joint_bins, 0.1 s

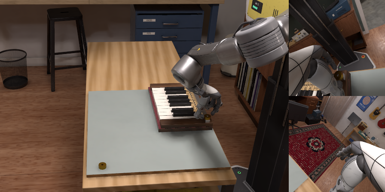R joints 77 74 -28 94 -102 101 -147, 595 -319 592, 0 0 -100, 100 0 0, 104, tips 9 -10 133, 25 112 135, 7 113 135, -11 113 131. L joints 75 40 -102 115 110 -58 -94, 384 99 63, 0 0 -100, 98 19 0, 20, tips 16 -26 123, 17 -76 124, 7 -47 80, -11 -43 71. Torso joints 885. Camera 1038 1061 810, -33 -79 -51, -93 37 3

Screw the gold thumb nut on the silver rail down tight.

128 128 128 128 128 128 128 255 128 128 128 128 128 128 128 128 128 128 128 128 127 127 128 127 128 128 128 46 128 126 128 127 129 128 128 128 128 128 128 128 128
